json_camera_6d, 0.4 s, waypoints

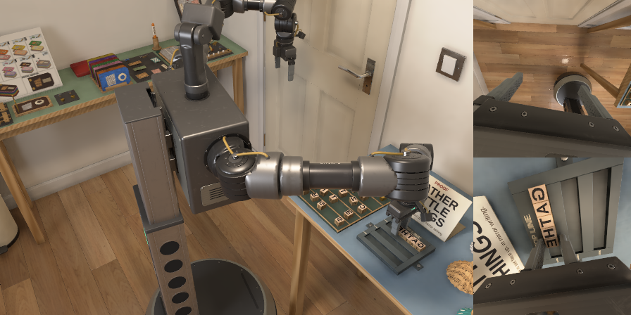R 511 221 1350, 4 78 63, -85 36 -39, 31. L 194 -353 1760, 4 78 63, 36 58 -73, 110. Base. Camera 1070, -4 -77 -63
{"right": {"position": [0.511, 0.221, 1.350], "rotation": [0.525, 0.519, -0.675, -0.850, 0.359, -0.385], "gripper": 0.031}, "left": {"position": [0.194, -0.353, 1.760], "rotation": [0.934, -0.253, 0.253, 0.356, 0.579, -0.734], "gripper": 0.110}, "base": [0.000, 0.000, 0.000]}

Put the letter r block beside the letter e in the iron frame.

{"right": {"position": [0.487, 0.186, 1.340], "rotation": [0.506, 0.527, -0.683, -0.861, 0.349, -0.369], "gripper": 0.031}, "left": {"position": [0.193, -0.353, 1.760], "rotation": [0.934, -0.254, 0.253, 0.356, 0.579, -0.734], "gripper": 0.110}, "base": [0.000, 0.000, 0.000]}
